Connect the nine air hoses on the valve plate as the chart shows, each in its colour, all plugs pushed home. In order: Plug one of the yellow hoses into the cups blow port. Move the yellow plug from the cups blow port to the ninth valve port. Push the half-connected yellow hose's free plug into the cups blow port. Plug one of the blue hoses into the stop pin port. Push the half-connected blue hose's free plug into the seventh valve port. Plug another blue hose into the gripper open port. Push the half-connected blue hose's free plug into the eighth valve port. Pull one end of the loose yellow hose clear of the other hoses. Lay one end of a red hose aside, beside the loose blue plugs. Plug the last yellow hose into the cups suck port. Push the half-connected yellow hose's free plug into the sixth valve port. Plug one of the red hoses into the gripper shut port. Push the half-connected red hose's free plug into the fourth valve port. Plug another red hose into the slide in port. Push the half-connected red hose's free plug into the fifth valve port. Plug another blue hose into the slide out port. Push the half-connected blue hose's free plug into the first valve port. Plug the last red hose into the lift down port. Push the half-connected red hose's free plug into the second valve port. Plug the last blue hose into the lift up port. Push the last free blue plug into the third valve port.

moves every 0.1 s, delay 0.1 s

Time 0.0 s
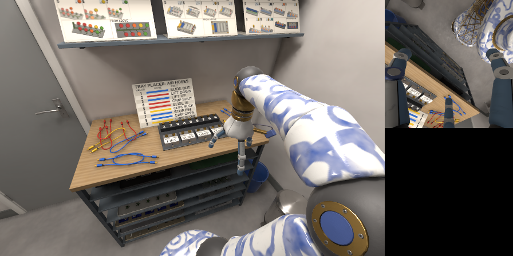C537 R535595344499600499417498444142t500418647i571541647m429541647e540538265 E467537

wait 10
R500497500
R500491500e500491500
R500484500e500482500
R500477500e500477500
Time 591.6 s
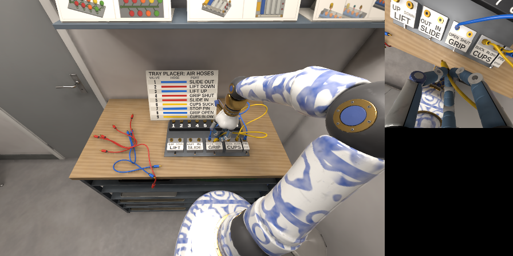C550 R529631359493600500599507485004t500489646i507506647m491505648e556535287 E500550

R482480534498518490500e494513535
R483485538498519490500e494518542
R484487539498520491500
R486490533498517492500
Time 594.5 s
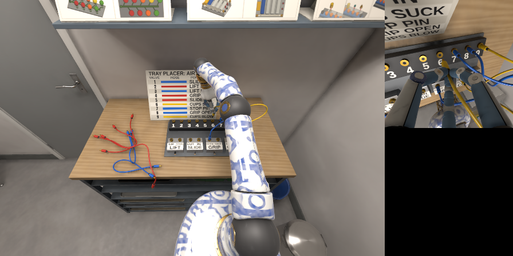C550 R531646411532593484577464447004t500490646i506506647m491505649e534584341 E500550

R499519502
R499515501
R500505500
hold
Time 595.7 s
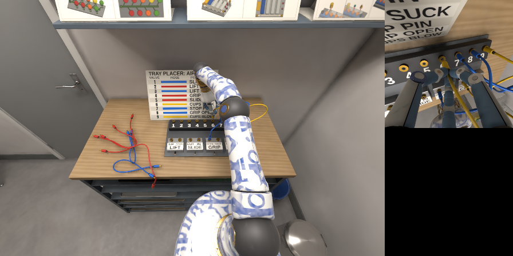C550 R530653411532593484577464447004t500490646i506506647m491505649e534587342 E500550

R501505497
R501504497
R500503497
R500502499
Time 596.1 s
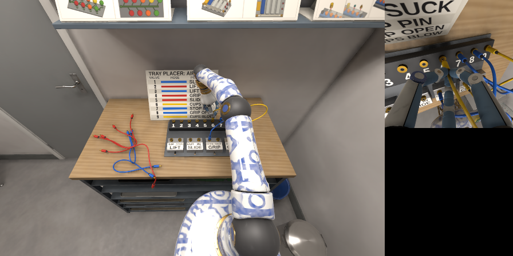C550 R531655410533593484577464447004t500490646i506506647m491505649e535585342 E500550

R501501500
hold
hold
hold
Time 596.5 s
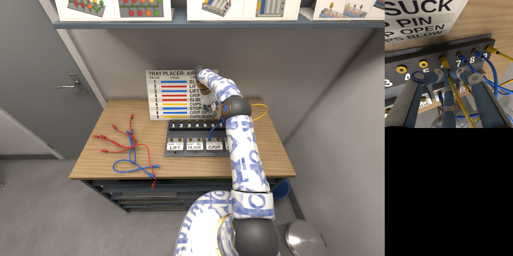C550 R531655410532593484577464447004t500490646i506506647m491506649e535586342 E500550

hold
hold
R499499501
R498498502
R497497502
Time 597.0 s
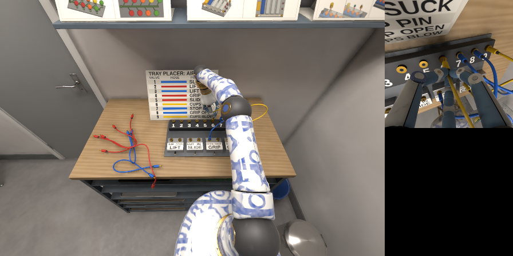C550 R531655410532593484577464447004t500490646i506506647m491506649e534586342 E500550

hold
R500500500
R502502499
R502503498
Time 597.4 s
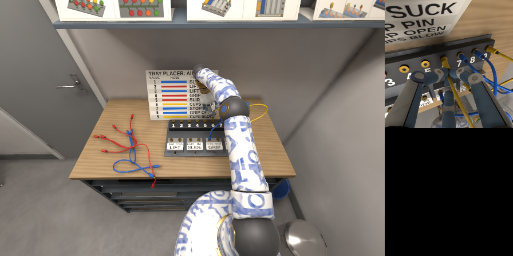C550 R530654410532593484577464447004t500490646i506506647m491506649e534586342 E500550

R501503499
R500503500
R500503500
R500500500t500499502i502495499m502498498
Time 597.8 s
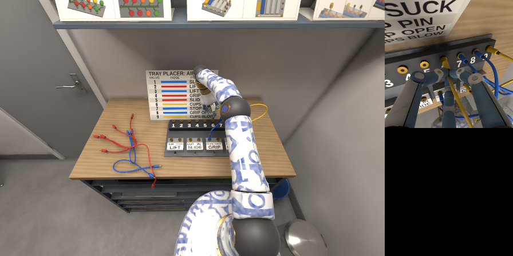C550 R530655410532593484577464447003t500491645i506507647m491506649e534586342 E500550

Rt500500502i504493498m501498498
Rt500502502
Rt500501501i502494498m503496497
Ri499500500m506493496
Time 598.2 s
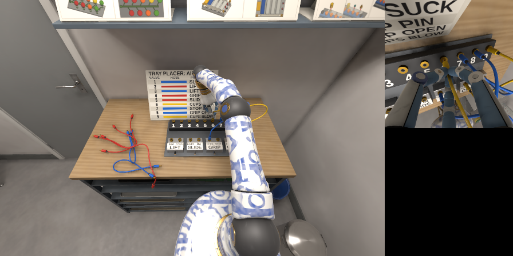C550 R530655410532593484577464447005t500490648i509501646m489507649e534586342 E500550

Rt500501499i498502501m507492495
hold
hold
R500496500
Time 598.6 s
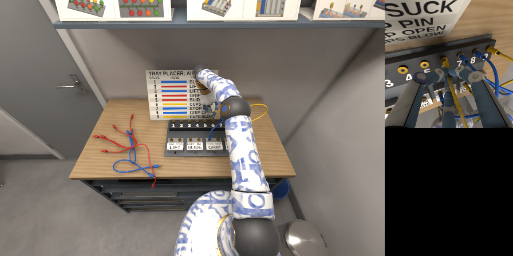C550 R530655410532593484577464447005t500490648i508503647m490506648e534586342 E500550

R500494500
R500495500
hold
hold
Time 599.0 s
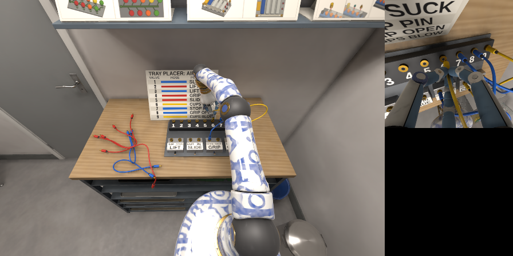C550 R530653410532593484577464447005t500490648i508503647m490506648e534586342 E500550

hold
R499500500
R497501501
R495502502
R496501502
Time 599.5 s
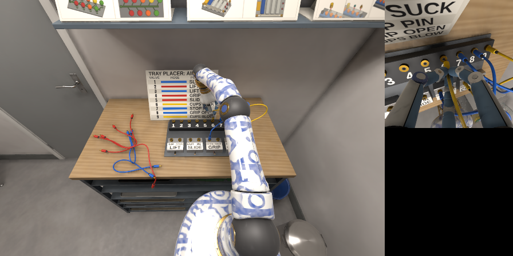C550 R529654411532593484577464447005t500490648i508503647m490506648e533587342 E500550

R498501501
R500501499
R501502498
R502502498
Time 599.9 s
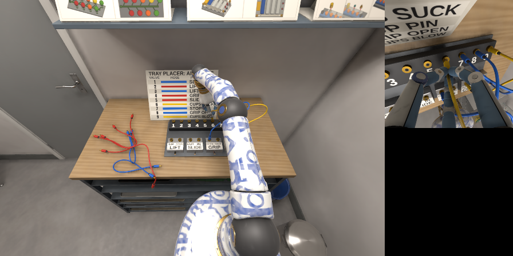C550 R529655411533593484577464447005t500490648i508503647m490506648e533587342 E500550

R501502499
R500501500
hold
hold
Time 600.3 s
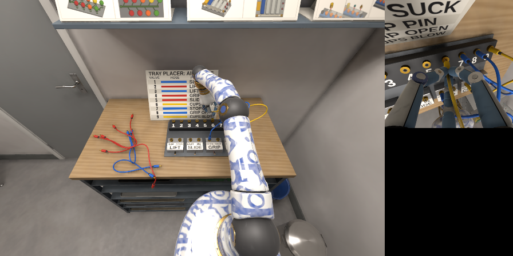C550 R529655410532593484577464447005t500490648i508503647m490506648e533587342 E500550

R500497500
R500494501500500501500
R502495501500501506500
R505497500500502512500
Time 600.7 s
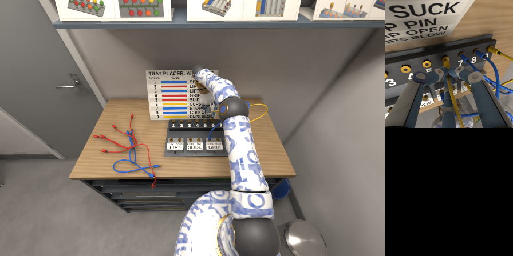C550 R529654411531594484577465447005t500490648i508503647m490506648e534586342 E500550

R508497501500502514500
R508497501499502514500
R505498501499501509500
hold
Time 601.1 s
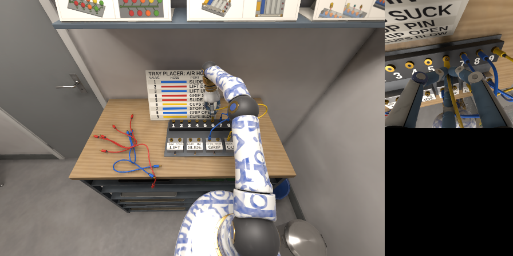C550 R531653411513598483581480445005t500490648i508503647m490506648e542585342 E500550

hold
hold
hold
R500500500
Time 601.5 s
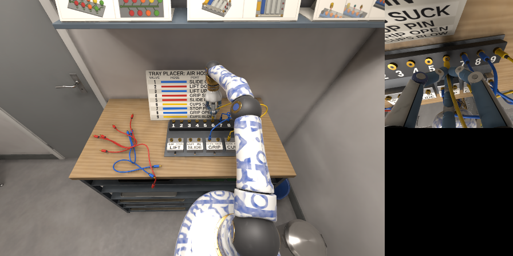C550 R532653411512598483581481445005t500490648i508503647m490506648e542585342 E500550

R500501501
R500502501
R500502500
R501502499
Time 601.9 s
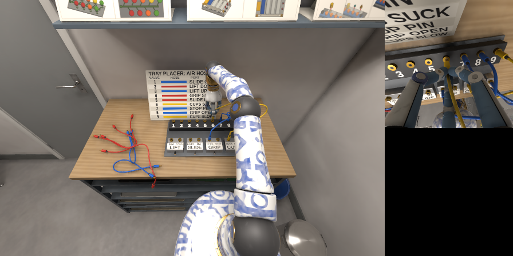C550 R532654411512598483581481445005t500490648i508503647m490506648e542586342 E500550

R501503498
R500503498
R500503499
hold
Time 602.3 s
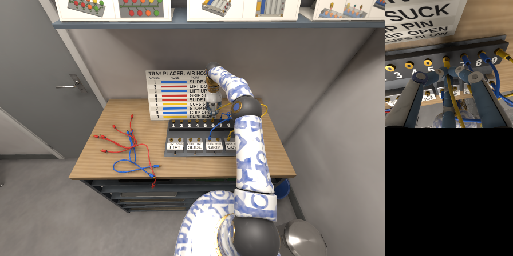C550 R532655411512598483581481445005t500489648i508503647m490506648e543585342 E500550

R500502500
hold
hold
Rt500501499i498502500m504498498
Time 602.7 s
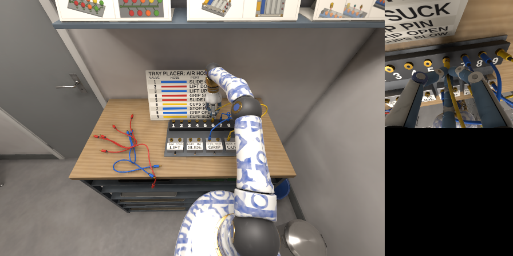C550 R532656411512598483581481445004t500490648i508503647m490506648e543585342 E500550

Rt500501498i497503500m507496497
Rt500502497i496503499m508495496
R501500500t500503497i496502499
R501502501t500505496i497500498m509494495
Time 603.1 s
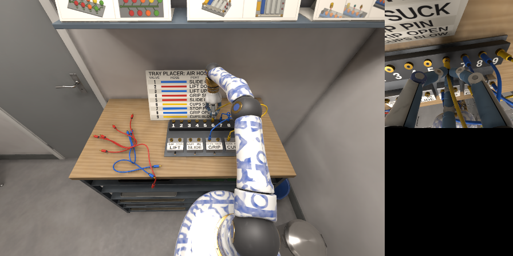C550 R532656411512598483581481445004t500489646i506506647m491505648e543585342 E500550

R501504501t500506497i498497498
R501506501
R501508501
R501511500
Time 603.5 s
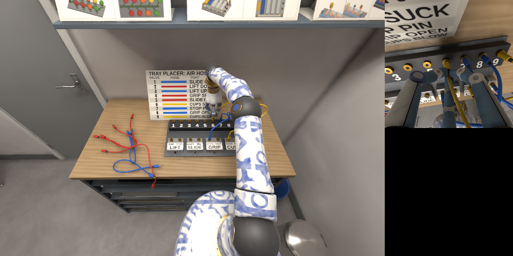C550 R532657411512598483581481445004t500489646i506506646m492505647e543587342 E500550

R500510500t500501501i501497500m501498499
R500510500500500500500t500504501i502494500m502497499
Rt500505501i502492500m502494498
Ri500491499m504491497
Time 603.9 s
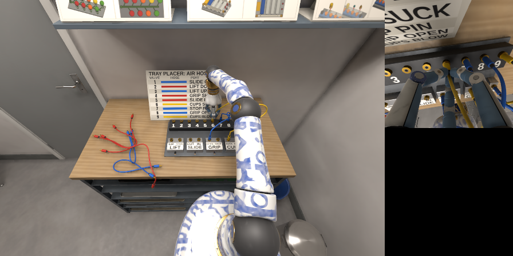C550 R532660411511598483581481445004t500491646i509505647m491507648e543587343 E500550

R501505500t500502501i497492498m503489497
Rt500500501i494497497m504489496
Rt500497500i500504499m501497498
R502503500t500491500i505507500m497502498
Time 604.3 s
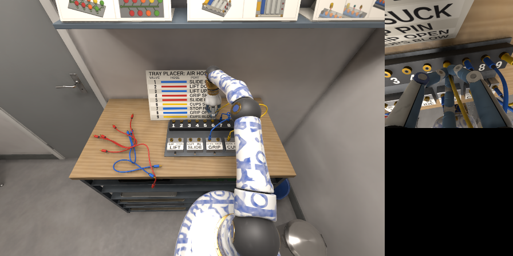C550 R532660412511598483581481444003t500493647i509499647m489504648e543587343 E500550

R503499500500500500500t500483500i509509500m492507498
Rt500482500i509510500m491508498
Rt500490500i506507500m493506499
Rt500499500i502503500m498502500
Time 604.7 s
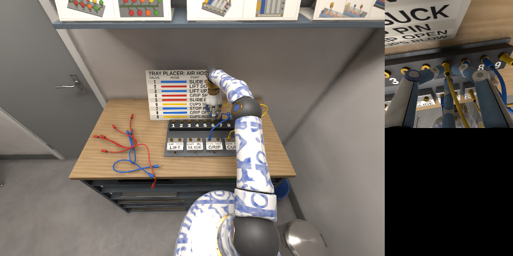C550 R533660411511598483581481445026t500476646i517509646m482510646e543587342 E500550

R500499500t500504500
R500498500m501499501
R500488499t500502500m501499501
R500476499
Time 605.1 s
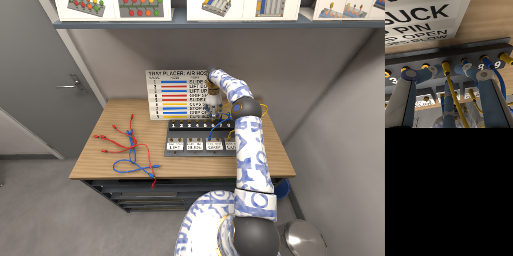C550 R533659411511598483581481445027t500479646i518510647m481511646e543586342 E500550

R500468499
R500466500
R500471501
R500480500
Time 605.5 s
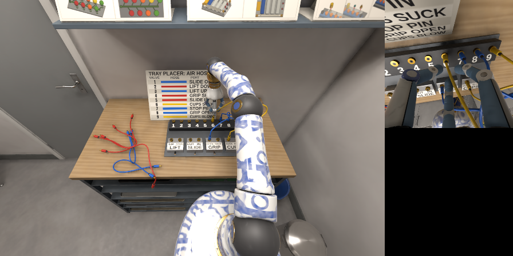C550 R533646411511598484581482444026t500479646i518510647m482511647e541582341 E500550

R500489500
hold
hold
hold
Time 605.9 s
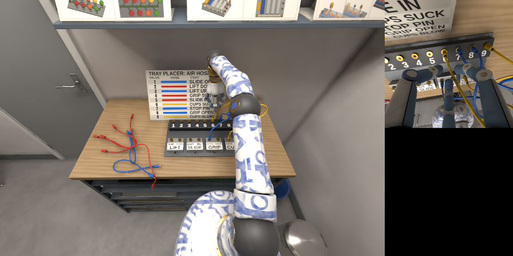C550 R533642411511598484581481445026t500479646i518510647m482511647e540582341 E500550

R484489499
R468480498501498501500
R458478493501494502500e485491496
R459482487502490503500e495479491
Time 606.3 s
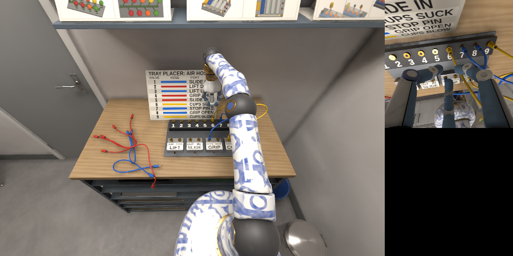C550 R524636411511598485582483446026t500479646i518510647m482511647e535581340 E500550

R464485478503488504500e507465484
R470487469503486505500
R481487461503486505500
R489488456503487504500
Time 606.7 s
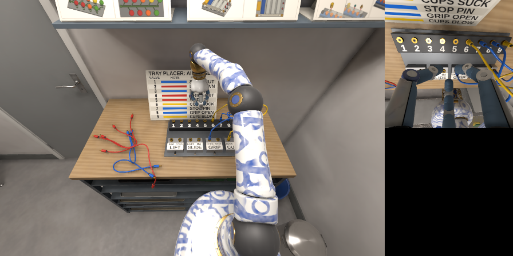C550 R509630401508599490592489462026t500479646i518510647m482511647e540564331 E500550

R495488453503487504500
R498488452503487504500e522462460
R500488452502487504500
R501489454502488503500
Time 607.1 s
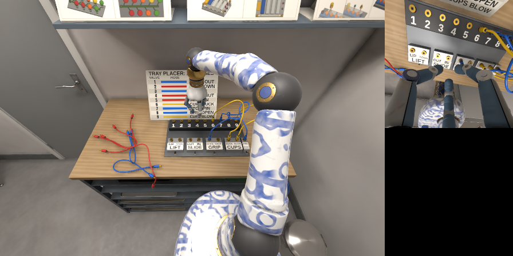C550 R506626382504600497598495480026t500479646i518510647m482511647e548547313 E500550

R500492462502490502500
R500495473501492502500
R500498486
R501499496
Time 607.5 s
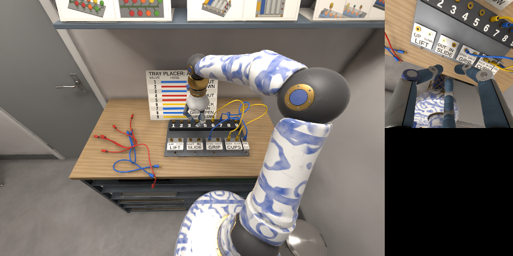C550 R506623368502600501600498493026t500479646i518510647m482511647e549539301 E500550

hold
hold
hold
R500500500 B500503500
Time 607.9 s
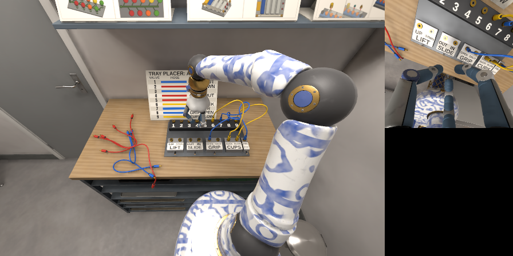C550 R506623368501600500600499493026t500479646i518510647m482511647e549539301 E500550

B500508500
B500514500
B500520500
B500525500
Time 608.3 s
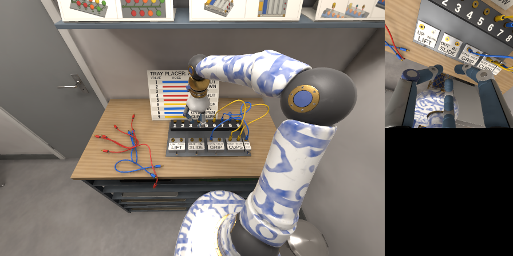C550 R506623368501600500600499493026t500479646i518510647m482511647e548539301 E500550

B500530500
B500535500
B500540500
B500544500
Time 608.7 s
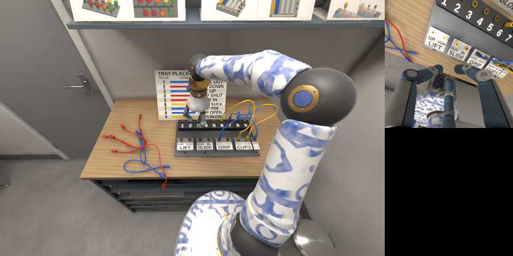C550 R506623368501600500600499493026t500479646i518510647m482511647e547539301 E500550

B500547500
B501550499
B501553499
B500554500
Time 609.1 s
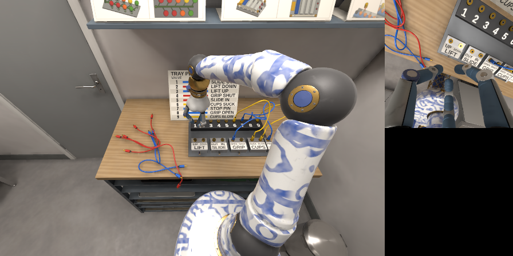C550 R506623368501600500600499493026t500479646i518510647m482511647e547539301 E500550

B500555500
B500556500
B500555500
B500554500
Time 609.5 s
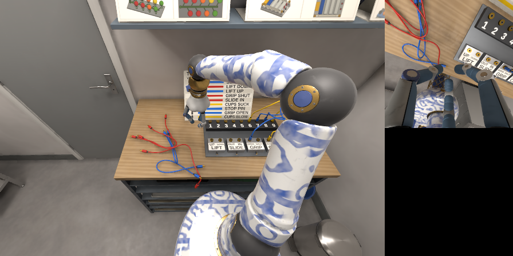C550 R506623368501600500600499493026t500479646i518510647m482511647e547539301 E500550

B500552500
B500550500
B500548500
B501544500
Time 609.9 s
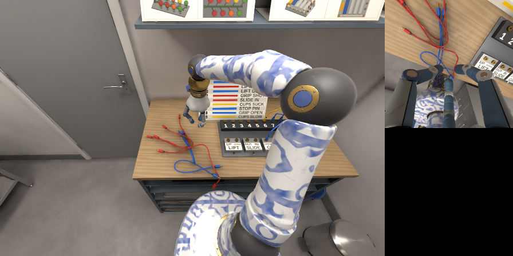C550 R506623368501600500600499493026t500479646i518510647m482511647e547539301 E500550

B501540500
B500536499
B500531499
B500525500
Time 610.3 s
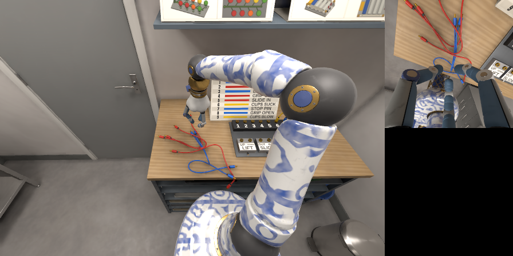C550 R506623368502600500600499493026t500479646i518510647m482511647e548539301 E500550

B500520500
B500514500
B500508500
hold
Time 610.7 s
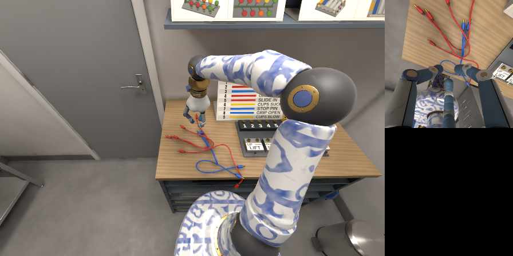C550 R506623368502600500600498493026t500479646i518510647m482511647e550539301 E500550

hold
hold
hold
R492522495500502500500t500498500i502501500m498501500
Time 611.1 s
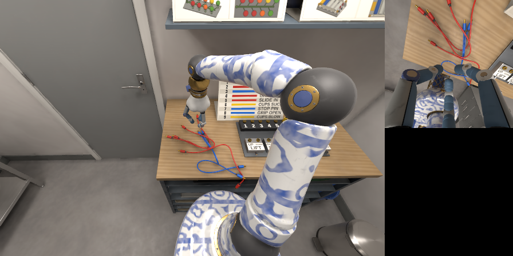C550 R506623368501600500600499493026t500479646i518510647m482511647e550539301 E500550

R485544490500503501500
R480554488500504502500
R479554487501504502500e494512521
R478555484501504502500e491514523
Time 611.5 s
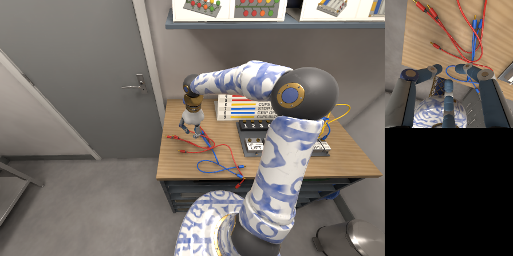C550 R499643363500600500599500488030t500477646i520511647m480512647e547543308 E500550

R478555483501503502500e487515523
R481546486501503501500e486514520
R486533490
R493518494500501501500
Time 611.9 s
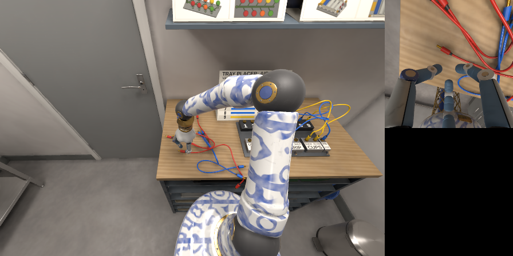C550 R491663357499600501599501484030t500477646i520511647m480512647e542549317 E500550

hold
hold
hold
Rt500488500i495497500m505497500
